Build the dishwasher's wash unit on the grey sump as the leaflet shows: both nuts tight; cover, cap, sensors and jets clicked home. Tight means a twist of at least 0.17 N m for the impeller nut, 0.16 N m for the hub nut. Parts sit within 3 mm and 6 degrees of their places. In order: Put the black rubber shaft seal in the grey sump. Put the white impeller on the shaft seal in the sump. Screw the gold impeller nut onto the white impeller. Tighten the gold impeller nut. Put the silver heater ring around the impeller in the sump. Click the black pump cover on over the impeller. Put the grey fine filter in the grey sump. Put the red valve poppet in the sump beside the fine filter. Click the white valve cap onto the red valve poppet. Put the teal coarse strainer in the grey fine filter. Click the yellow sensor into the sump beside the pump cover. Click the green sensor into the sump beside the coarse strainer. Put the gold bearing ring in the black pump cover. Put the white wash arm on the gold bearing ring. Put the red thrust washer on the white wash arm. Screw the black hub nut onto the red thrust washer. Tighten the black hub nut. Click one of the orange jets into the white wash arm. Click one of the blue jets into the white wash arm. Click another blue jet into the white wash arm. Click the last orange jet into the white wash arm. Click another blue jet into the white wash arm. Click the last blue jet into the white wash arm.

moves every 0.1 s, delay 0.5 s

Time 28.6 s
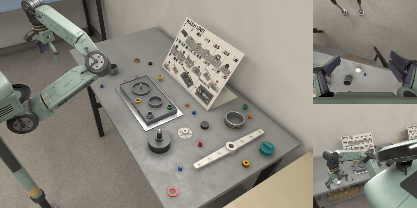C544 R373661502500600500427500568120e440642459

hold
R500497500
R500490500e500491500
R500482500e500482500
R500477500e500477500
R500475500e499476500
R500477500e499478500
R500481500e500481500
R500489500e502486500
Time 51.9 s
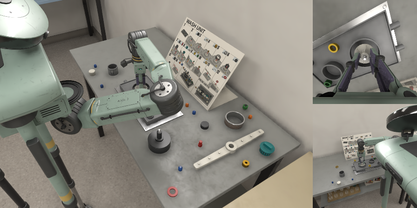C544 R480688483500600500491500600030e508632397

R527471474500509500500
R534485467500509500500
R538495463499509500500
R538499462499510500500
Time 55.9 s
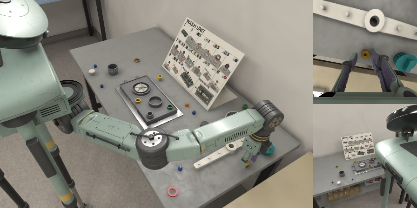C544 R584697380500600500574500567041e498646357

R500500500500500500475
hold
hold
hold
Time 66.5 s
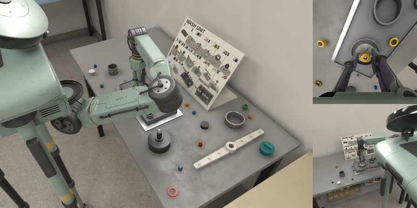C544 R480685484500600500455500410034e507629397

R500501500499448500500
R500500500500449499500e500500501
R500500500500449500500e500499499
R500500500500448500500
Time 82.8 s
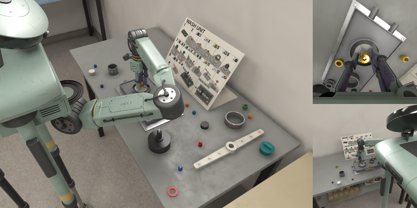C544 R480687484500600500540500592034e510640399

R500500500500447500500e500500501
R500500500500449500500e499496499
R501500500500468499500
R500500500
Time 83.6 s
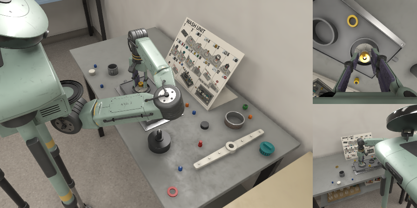C544 R480687484500600500407500536034e510640399

hold
hold
hold
hold
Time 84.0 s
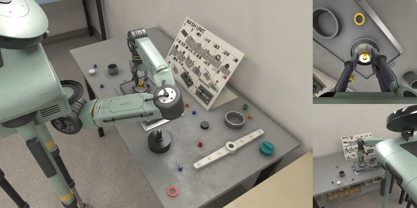C544 R480687484500600500404500527034e510640399

hold
hold
R500500500500504500500
R500501500500512501500
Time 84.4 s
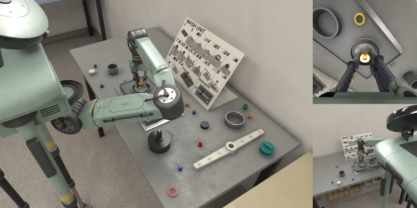C544 R480687484500600500404500526024e510640399

R500501500500524501500
R500501500500539501500
R500501500500549500500
R500501500500552500500
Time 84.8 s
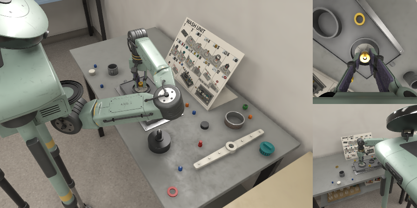C544 R480687484500600500404500527023e510640399

R500501500500552501500e493479496
R499501500500552500500
R499501500500552500500e499496499
R499501500500552500500
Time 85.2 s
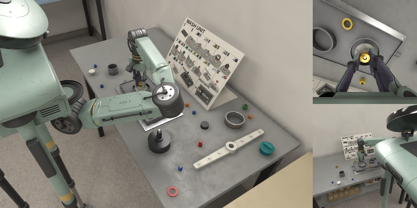C544 R480687484500600500425500566023e509637399

R499501500500552500500e501503500
R499501501500551500500e501503500
R499501501501551500500e500501500
R499501501501552500500e500500500
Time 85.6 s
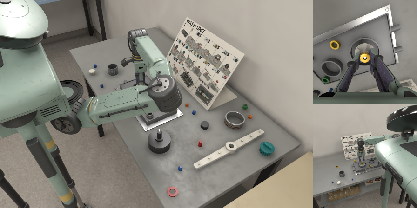C544 R480687483500600500503500600023e507628397

R499501501501551500500e499498499
R499501501501552500500e501503500
R499501501501551500500
R499501502501551500500e501502501
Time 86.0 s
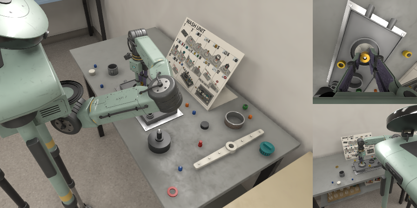C544 R480687483500600500566500575023e506628397

R500501502500552500500e501502501
R500501502500551500500e502505502
R500501502500552500500e501502501
R500501502500551500500e500500501
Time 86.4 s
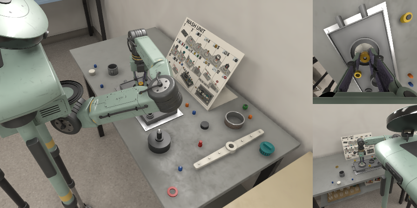C544 R480687483500600500600500508023e506628397

R500501502500544500500e502505501
R500501501500530500500
R500501501500521500500
R500501501500519500500
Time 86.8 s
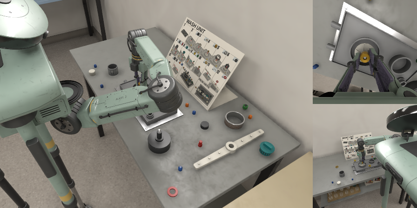C544 R480687483500600500576500435023e507628397

R500501501500519500500
R501501501500519499500e500499500
R501501501501515499500e502506502
R500500501501507500500
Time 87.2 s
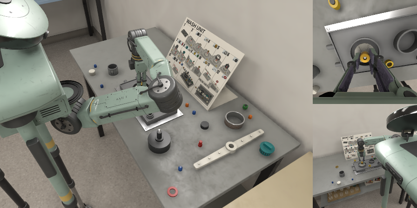C544 R480687483500600500526500403023e506628397

hold
R500500501501501500504
hold
hold
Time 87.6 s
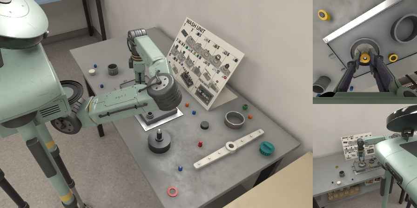C544 R480687484500600499502499400023e506627398

hold
hold
R500500501500500500515
R500500501500500500511
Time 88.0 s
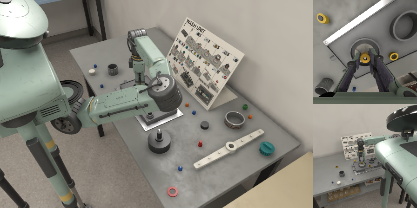C544 R480687484500600499499499400023e506628398

hold
hold
R501494499
R501484499
R508473496
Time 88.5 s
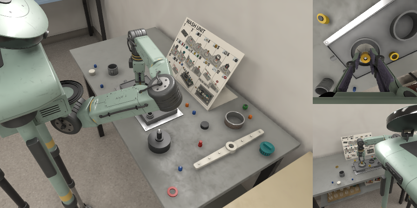C544 R480687484500600499498499400030e506628398

R520467491
R533471485500500500540
R543483480500500500540
R548494478500500500540e500512474
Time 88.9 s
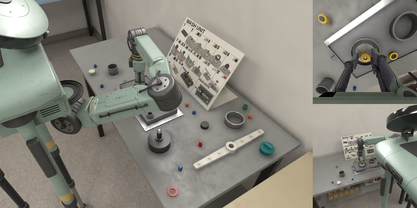C544 R480685484500600499498499400034e506627398

R549499477500500500540
R549500478500500500540
R549500478500500499540
R548501478499500499538
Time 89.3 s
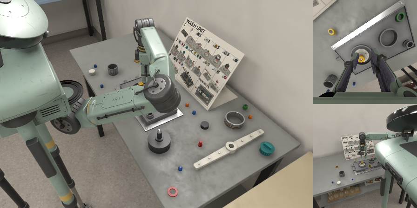C544 R490673479500600500498500400035e504624392

R549501477
R549501477
R549500477
R550500478
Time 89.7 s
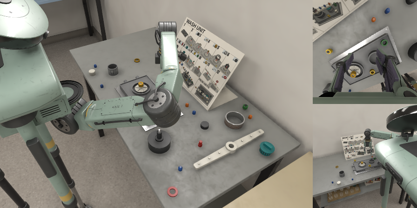C544 R512672469499600500499500400067e504629381

R550501478
R548501478
R548501478500500499500
R549500478
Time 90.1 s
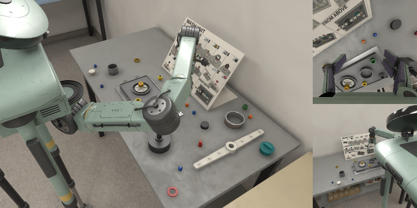C544 R536672458500600500499500400100e503632376

R549500479
R548505479
R547512479
R539525483
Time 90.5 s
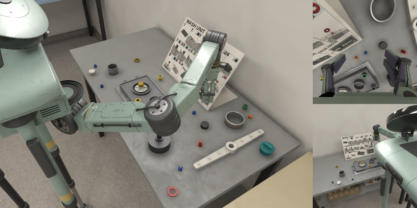C544 R555672449499600500499500400100e504633377

R525538490
R514542495
R506533500
R501520501
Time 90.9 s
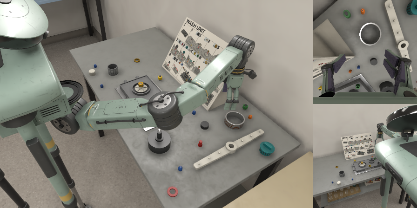C544 R576674439499600500499500400100e506634384

hold
R500501500
hold
hold
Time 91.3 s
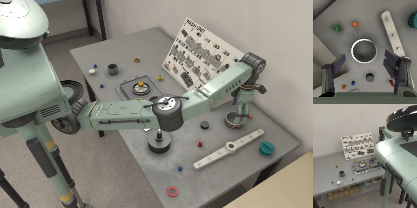C544 R585689434499600500499500400100e509642389

R500509501
R500515501
R500513500
R500505500
hold
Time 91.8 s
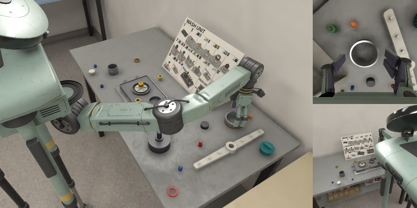C544 R586692435500600500499500400100e509644388

R500500500500500500475
hold
hold
hold
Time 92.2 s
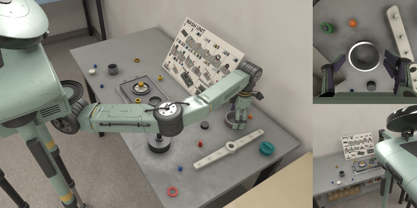C544 R586697435500600500499500400100e510646387

hold
hold
hold
hold
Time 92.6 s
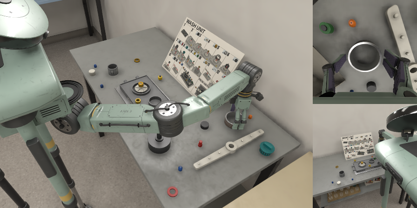C544 R586697435500600500499500400095e510646387

R500499500
R500491500
R500483500
R499479501
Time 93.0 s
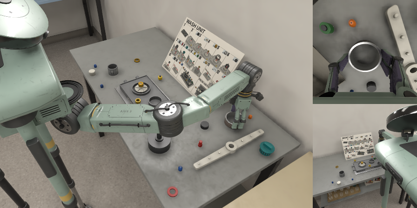C544 R586697435500600500499500400083e510646387

R499481500
R500489500
R500496500
hold
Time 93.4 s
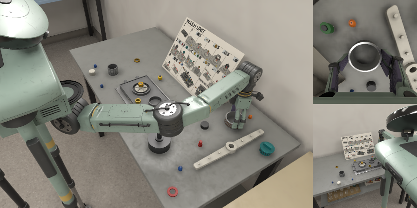C544 R586696435500600500498500400083e509646387

hold
R500489499
R500477500500499500500
R497464502500498500500
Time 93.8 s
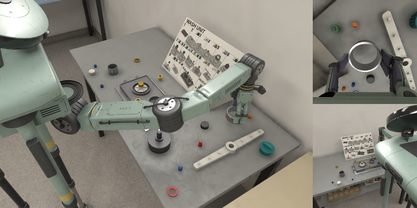C544 R585688435500600500499500400083e509642389

R492456504500497500500
R480458509500497500500
R467468515500497500500
R458483519500497500500e495495478
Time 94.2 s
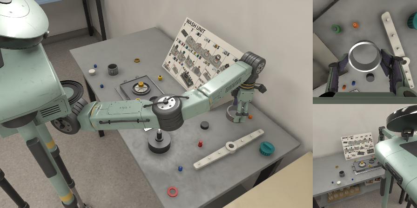C544 R585685435500600500499500400083e509641389

R454494521500497501500e495500478
R453499521500497502500
R452500522500497502500
R452500522500497501500
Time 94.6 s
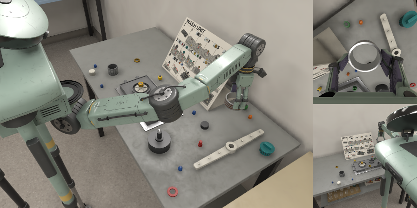C544 R579668438501600500503500400083e507633390

R451500522500497501500
R451500523501497501500
R452501523501497501500
R452501522500497501500
